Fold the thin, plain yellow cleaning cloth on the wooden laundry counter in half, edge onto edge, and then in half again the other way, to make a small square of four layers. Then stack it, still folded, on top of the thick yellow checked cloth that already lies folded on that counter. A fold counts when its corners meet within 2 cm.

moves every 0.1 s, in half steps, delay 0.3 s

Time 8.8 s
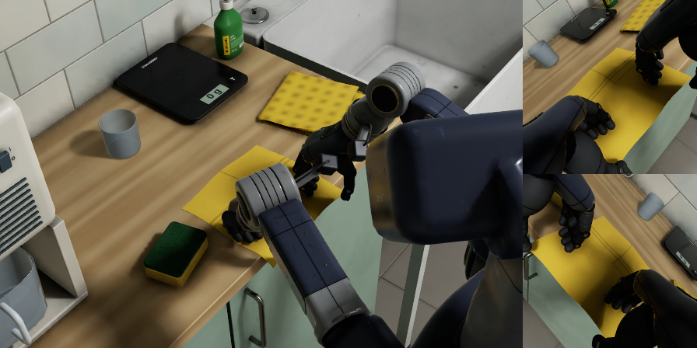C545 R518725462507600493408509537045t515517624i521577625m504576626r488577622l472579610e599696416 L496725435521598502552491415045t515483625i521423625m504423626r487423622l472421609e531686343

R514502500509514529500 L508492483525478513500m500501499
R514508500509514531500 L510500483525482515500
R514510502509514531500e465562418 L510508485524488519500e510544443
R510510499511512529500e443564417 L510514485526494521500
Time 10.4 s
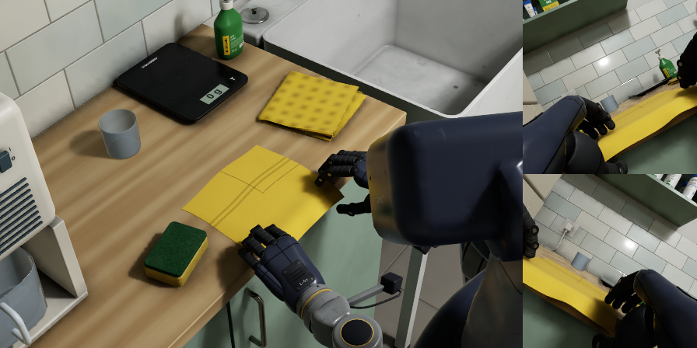C545 R520731465431565531447424538045t515517624i521577625m504577625r488577622l472579610e568729367 L495731434465564569546576454045t515483625i521423625m504423625r488423622l472421609e519722307

R503492494t500504500i500495500m500495500r500495500l500497500 L503490492t500495500i500505500m500505500r500505500l500505500
R505492494i500495500m500495500r500495500l500497500 L503492494t500495500i500505500r500505500l500505500
R503492494t500504500i500495500m500495500r500495500l500497500 L502492496t500495500i500505500m500505500r500505500l500505500
R503492494t500504500i500495500m500495500r500495500l500496500 L502492496t500495500i500505500m500504500r500505500l500505500
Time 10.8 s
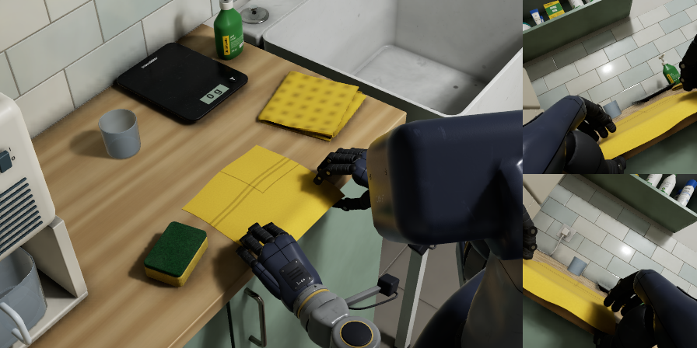C545 R520729466429562533449422536034t515522624i521571625m504571625r488571622l472576610e567728367 L494729434463560571544578456033t515477625i521429625m504429625r488429622l472427609e517722308

R505492494t500504500i500495500m500495500r500495500l500496500 L503492494t500495500i500505500m500504500r500505500l500505500
R504492496t500504500i500495500m500495500r500495500l500496500e492502501 L503492494t500495500i500505500m500505500r500505500l500505500
R502492496t500504500i500495500m500495500r500495500l500495500 L503492494t500495500i500505500r500505500l500505500
R501492494t500504500i500495500m500495500r500495500l500495500 L503492494t500495500i500505500m500505500r500505500l500505500
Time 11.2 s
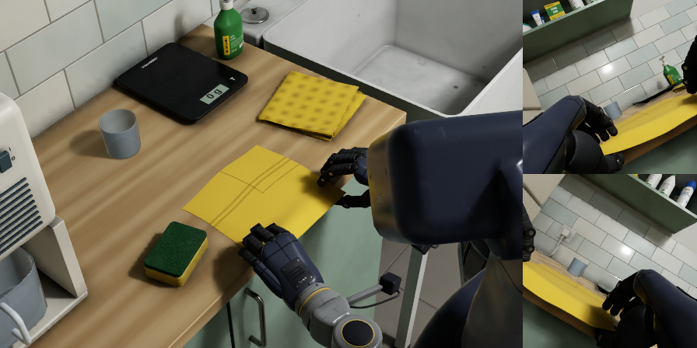C545 R521728465429562533449422536024t515526624i521565625m504564625r488565622l472572610e567729367 L495728434463561570544578456021t515471625i521435625m504435625r488435622l472433609e518722308

R505492494t500504500i500495500m500495500r500494500l500494500 L503494494t500495500i500505500m500505500r500505500l500505500
R505492494t500505500i500494500m500495500r500494500l500494500 L505494494t500495500i500506500m500505500r500505500l501505500
R504492496t499505500i500494500m500495500r500494500l500494500 L505492494t500494500i500506500m500505500r500505500l501505500
R502496496t499505500i500494500m500494500r500494500l500494500 L503496494t500494500i500506500m500505500r500505500l500505500
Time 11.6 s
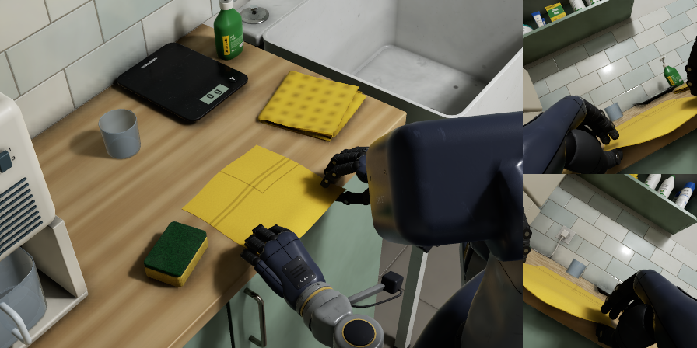C545 R521727465429562533449422536013t516530624i521559626m504558626r488559622l472566610e566729367 L495727433463561570544578456010t515466625i521441626m504440625r488441622l472439609e518722307

R502500496t500505500i500494499m500494500r500494500l500494499 L501502494t500494500i500506499m500505500r500505500l500505500
R502502496t500505500i500494499m500494500r500494500l501493499 L500502496t500493499i500507498m500505500r500505500l500505500
Rt500506500l501494500 Lt500493499m500505500r500505500l500505500
Rt500507500m500496499l500495500 Lt500497499i500503499m500506500r500504500
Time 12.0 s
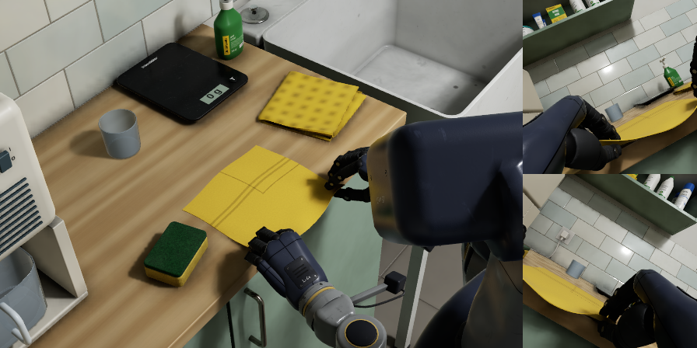C545 R522726465429562533449422536001t515536624i521552626m504552626r487551622l472559610e565729367 L496726433463561570544578456000t515460625i521447626m504446625r488447622l472446609e518722306

Rt501512497i500494498m500495498l500495500 Lt501480493i498511496m500505497
Rt503530487i498484493m501490494 Lt504463482i497521491m501509494
Rt506545474i497475487m502485491 Lt507450469i496529485m501512491
Rt507549469i496473485m502484490
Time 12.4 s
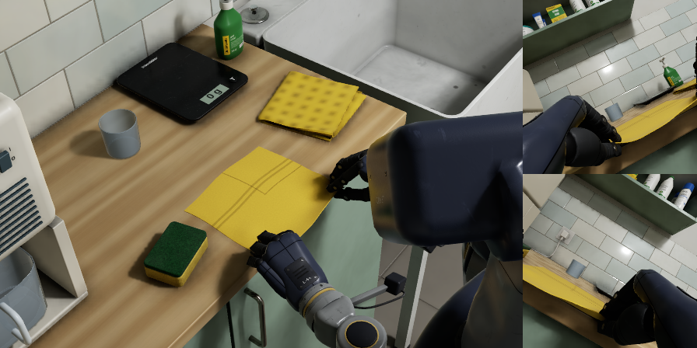C545 R522726465429562533449422536000t515536626i521550625m504550627r488547622l472551609e565729367 L496726432463561570544578456000t515461626i522448626m504450627r488452622l472451609e518722306

Rt507547470
Li496528485
hold
Rt508545471
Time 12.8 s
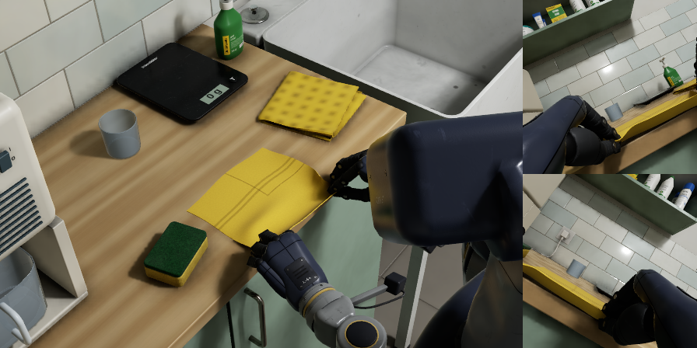C545 R522726465429562533449422536000t515540625i521547625m503550626r488546622l472549609e565729366 L496726432463561570544578456000t516456625i522448626m506451625r488453622l472451609e518722306

hold
hold
hold
hold
hold
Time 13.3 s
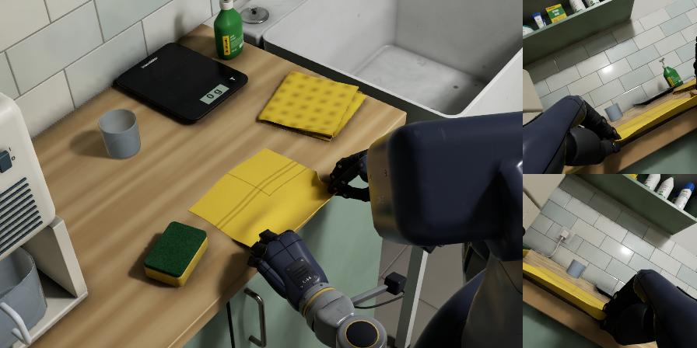C545 R522726465429562533449422536000t513541624i521547624m503550626r488546622l472549609e565729366 L496726433463561571544578456000t516456625i522448626m506451625r488453622l472451609e518722306

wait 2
R496482502 L494484501498500500500
R487468505498500496500 L489468507496500498500
R479456512497500494500 L480456514495500493500
R474450517495502491500 L474450521493500493500
R465452524489502487500 L467452527489500489500
R461456528486500482500 L460458530486500484500e538456557
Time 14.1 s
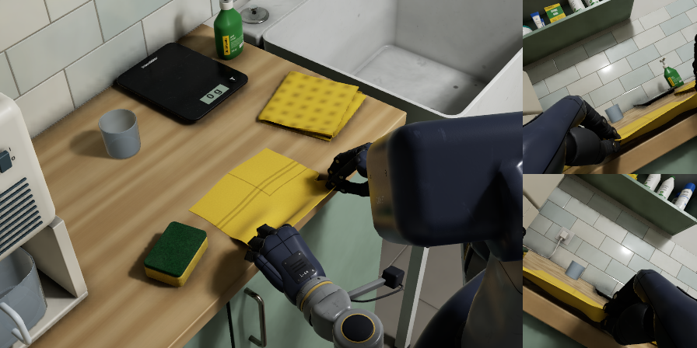C545 R521723465430563533448423537000t513541624i521547624m503550626r488546622l472549609e566729368 L495723434464562570545577455000t516456625i522448626m506451625r488453622l472451609e519721308

R456464531486500480500 L456466533482500482500
R454474535486500478500 L454474535482500482500
R452490535485500476500 L452488535480500480500
R452504533483502476500 L452504535478500477500
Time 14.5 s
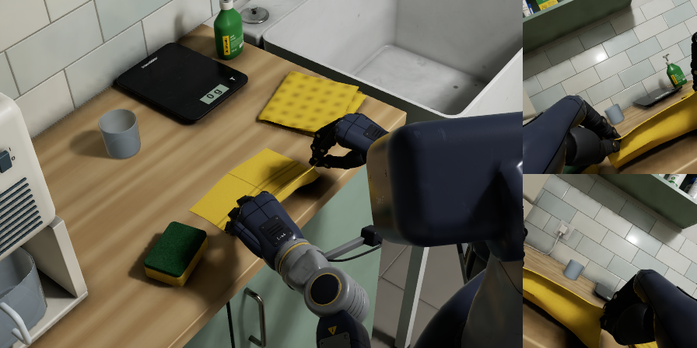C545 R513714471437572528441432543000t513541624i521547624m503550627r488546622l472549609e573727379 L488714440470571564552569449000t516455625i522448626m506451625r488453622l472451609e526715317

R454516531483502476500 L454516533478500477500t506456471
R458524530483500476500 L458524532478500479500
R463530528484500478500 L461532528480500482500
R465534524488500481500 L465538524484500484500
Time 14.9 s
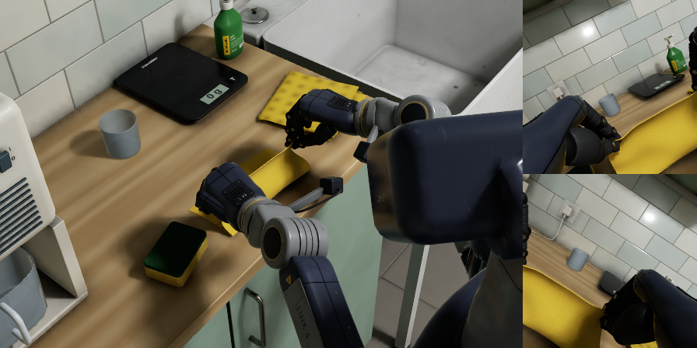C545 R503712479451585518430449550000t513542624i521547625m503550627r488546622l472549609e578720398 L478712448482584552561551439000t516454624i522447626m506451625r488453622l472451609e527703333

R472534519492500485500 L472536517487500487500
R481526512493500489500 L479530512491500491500
R491514505 L490516503
L498504498
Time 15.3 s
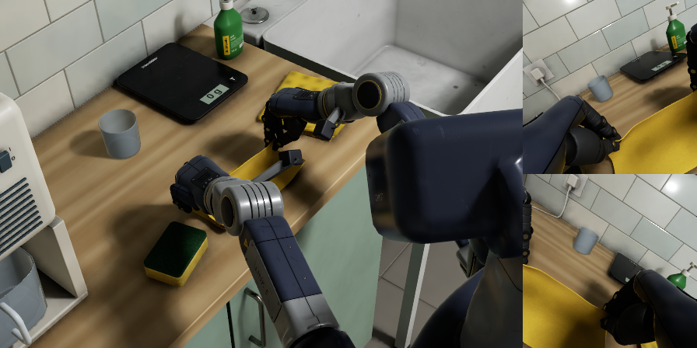C545 R495719485466594507423468555000t513542624i521547625m503550627r488546622l472549609e575712412 L470719455495592539567532433000t516454624i522447626m506451625r488453622l472451609e519693344

hold
hold
R498500500t508542474m503484491r500501500 L498502498t506458472i496528485m499511493
R496498502t506531483i498485492m502492494r499506500l499505501 L496502500t504470483i497520491m499505496r499495500l499495501
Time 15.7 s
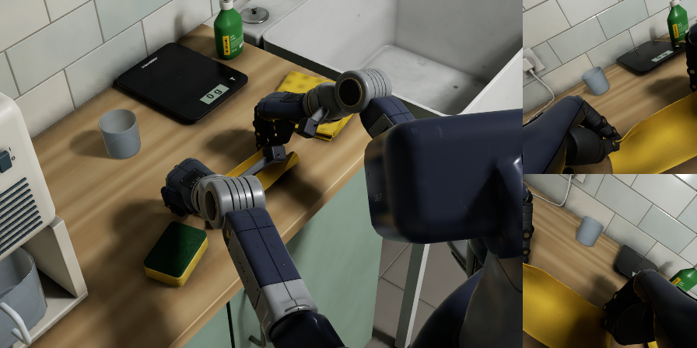C545 R492723487471596504422474556000t513542624i521547625m503550627r488546622l472549609e573710415 L467723457499594535568527432000t516454624i522447626m506451625r488453622l472451609e514691347

R496496502t503505496i500504499m501506497r500511500l498512501 L496502500t501498496i499500499m499493500r499485501l499486501
R496496500t502486501i500517501m501512499r499518500l500518500 L496498502t499518500i499488499m498486500r500482500l500481500
R496496500t501482501i500518501m501515499r500513500 L496496502t499522500i499487499m499485500r501488500l501487499
R496496502t502480502i499518500m501515500r501509500 L496496500500500498500t499523501i499485498m499485500r501491499
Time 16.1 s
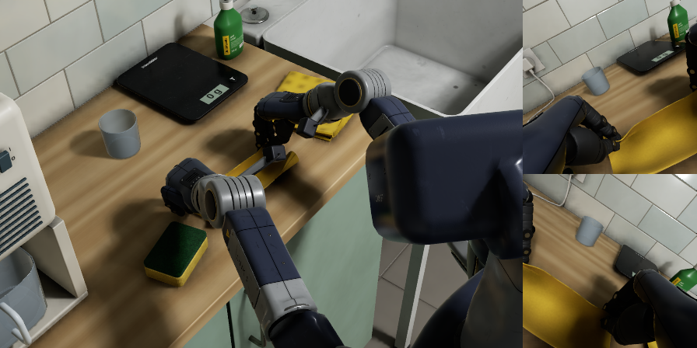C545 R492723488471596504422474556000t513542624i521548625m503550627r487548622l472549609e572710416 L467723457499594535568527432000t516454624i522446627m507450625r488452622l472451610e514690348

R496496500t500491501i500508500m500508500r501505500l501505500 L498496500t500510500i499493499m499493500l501496499
R496496500t500498500i500502500m500502500 L498496502500500500500t500502501i500498500m500498501
R496496502t500502500 L496496502t500498501i500502501l500497500
R496492502i500498500 L496494500502500502500m500501500
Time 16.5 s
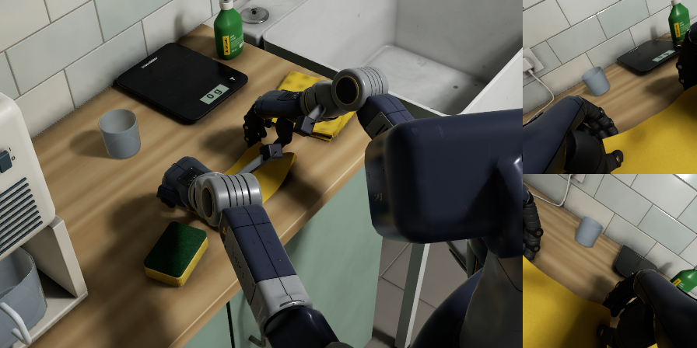C545 R491723488471596504421474556023t515527624i521566626m504566625r487564622l472567609e572709416 L466723458499594535568526432024t515473624i521434625m504434625r488436622l472434609e513690348

R500480498505500507500 L498484496511500505500i500501500
R507470493510500515500 L503476492519502510500e524522481
R522488482512500517500 L512484479525502513500e532540465
R535510474510500515500 L522500468527502515500e532556449
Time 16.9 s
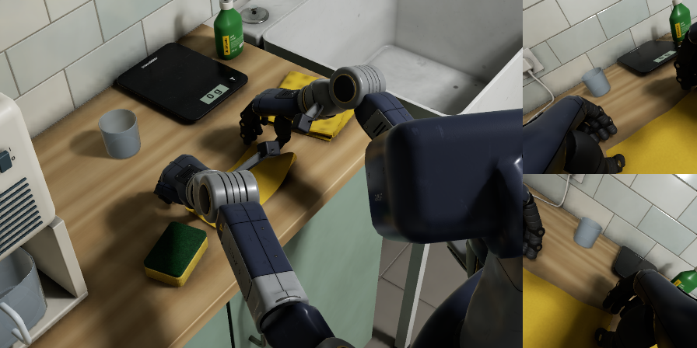C545 R490722489471596504422474556027t515526624i521568626m504568625r488567622l473569609e571708417 L465722459499594535568526432028t515475625i521432626m504432626r488432621l472430609e512689349

R535522472 L528518465517502510500
R531522473502500502500 L532528465
R523518478 L527524473
R516510486500500500500 L520514480500500500500
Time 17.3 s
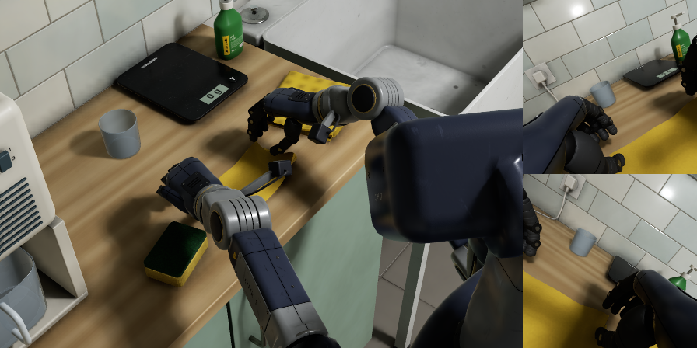C545 R494720487460591511425461554026t515526624i521567625m504568625r488567622l473569609e574714409 L467720456491586551564544437027t515474625i521433625m504432625r488432621l472430609e518698341

R509504491 L511508487t500501500
Lt500503500
Rt500497501 Lt499505500
Lt499506501
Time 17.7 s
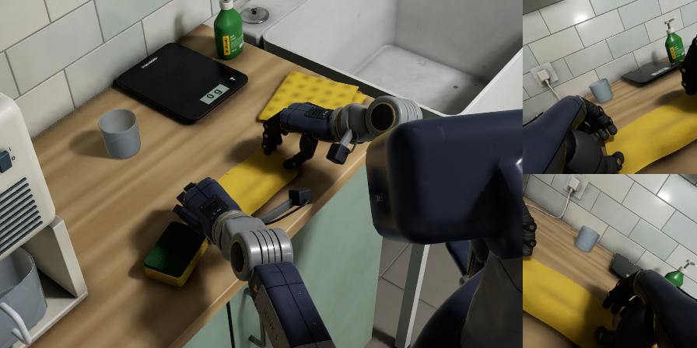C545 R499724482459590512426459553025t515528624i521567625m504568625r488567622l473569609e575718402 L473724450490584553563547438024t515471624i521433625m504432625r488432621l472430609e522704334

R500496498t499496501 L500498498t499507501
R498474496t499495501 L502484498t498508502
R496450496500498498500 L502466498
R496452498502486496500t500499500 L502450498t499503501
